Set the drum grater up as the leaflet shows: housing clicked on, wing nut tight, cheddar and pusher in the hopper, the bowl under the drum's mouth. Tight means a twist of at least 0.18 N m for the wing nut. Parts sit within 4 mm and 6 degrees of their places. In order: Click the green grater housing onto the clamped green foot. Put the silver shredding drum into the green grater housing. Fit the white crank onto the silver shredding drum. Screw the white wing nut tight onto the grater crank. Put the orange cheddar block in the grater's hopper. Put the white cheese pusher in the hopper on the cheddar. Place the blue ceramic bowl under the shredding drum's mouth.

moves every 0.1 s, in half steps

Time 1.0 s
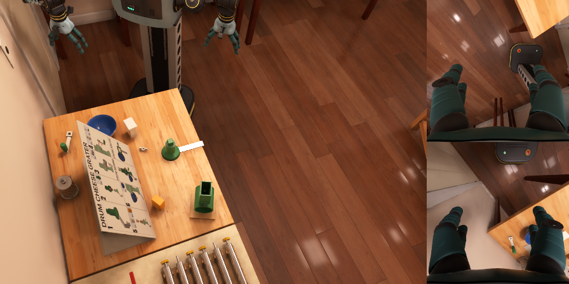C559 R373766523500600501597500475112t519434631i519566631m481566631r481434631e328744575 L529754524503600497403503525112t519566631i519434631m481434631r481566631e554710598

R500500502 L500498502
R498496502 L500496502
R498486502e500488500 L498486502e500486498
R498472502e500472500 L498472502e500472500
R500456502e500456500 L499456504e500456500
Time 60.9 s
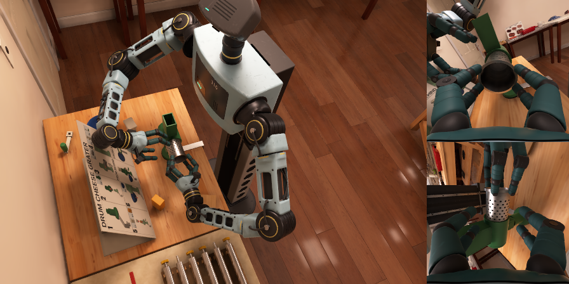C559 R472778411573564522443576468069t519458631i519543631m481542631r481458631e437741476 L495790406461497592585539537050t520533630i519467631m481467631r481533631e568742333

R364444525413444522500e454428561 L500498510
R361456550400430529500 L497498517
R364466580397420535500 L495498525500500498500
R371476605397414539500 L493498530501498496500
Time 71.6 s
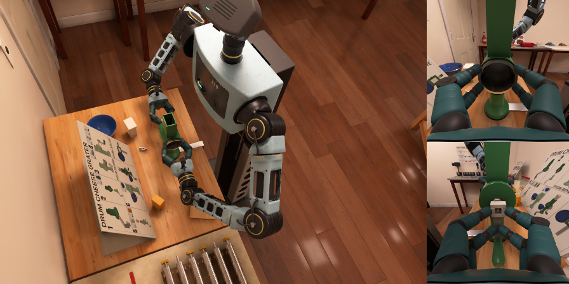C559 R475795451533511406406499467017t519484629i519518630m481508628r481492628e496744551 L488789421460498592592498540050t519533630i519467631m481467631r481533631e560748335

Li505533489m505533489r505467489
Li505533489m505533489r505467489
Li505533489m505533489r505467489
Li505533489m505533489r505467489
Ri500467480 Li505533489m505533489r505467489
R502498502500498502500 Li505533489m505533489r505467489
Li505533489m505533489r505467489
R504498497 Li505533488m505533488r505467488
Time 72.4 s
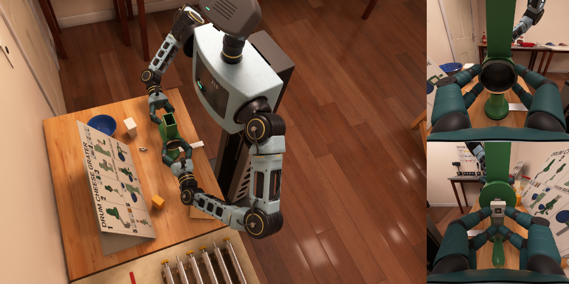C559 R475795451534511406406499466017t519484629i519517630m481508628r481492628e495744551 L488789421460498592592498540050t519533630i519467631m481467631r481533631e560748335

R504498497 Li505533488m505533488r505467488
R504498497 Li505533489m505533489r505467489
R504498497m500486493r500514494 Li505533489m505533489r505467489
R502500498 Li506533489m505533489r505467489
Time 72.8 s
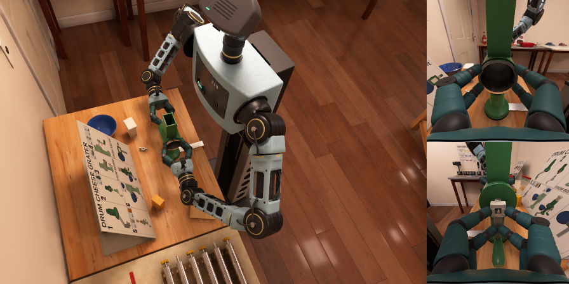C559 R475795451534511407406498466017t519484629i519517630m481508628r481492628e495745551 L488789421460498592592498540050t519533630i519467631m481467631r481533631e560748335

R502500498 Li506533489m506533489r506467489
R504502499 Li506533489m506533489r506467489
R506500499 Li506533489m506533489r506467489
Li506533489m506533489r506467489
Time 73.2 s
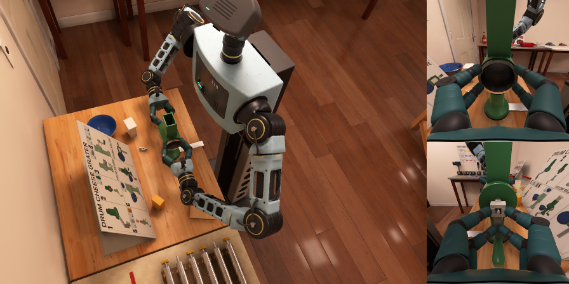C559 R475795450534511407406498466017t519484629i519517630m481509628r481493628e495745551 L488789421460498592592498540050t519533630i519467631m481467631r481533631e560748335

R506498499 Li506533489m506533489r506467489
R504498497 Li506533489m506533489r506467489
Li506533489m506533489r506467489
Li506533489m506533489r506467489
